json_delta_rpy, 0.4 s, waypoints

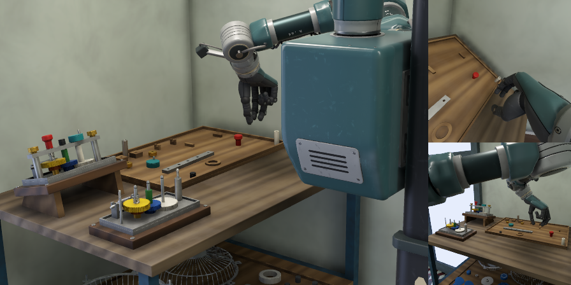R 532 -383 109, 0 0 -100, 18 -98 0, 25, tips 15 27 124, 24 66 125, 6 66 125, -10 40 66, -21 39 59. Camera -471 956 518, 62 -74 -27, -77 -64 -3

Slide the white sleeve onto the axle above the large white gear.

{"arm": {"position": {"x": 14.8, "y": -95.8, "z": -21.4}, "rotation": {"roll": 0.2, "pitch": -0.3, "yaw": -3.4}, "grip": 0.25, "thumb": {"thumb_x": 0.2, "thumb_y": 0.0, "thumb_z": 0.0}, "index": {"index_x": 0.0, "index_y": 0.1, "index_z": 0.0}, "middle": {"middle_x": 0.0, "middle_y": 0.1, "middle_z": 0.0}, "ring": {"ring_x": -0.1, "ring_y": -0.2, "ring_z": -0.7}, "little": {"little_x": 0.2, "little_y": 0.0, "little_z": 0.0}}}
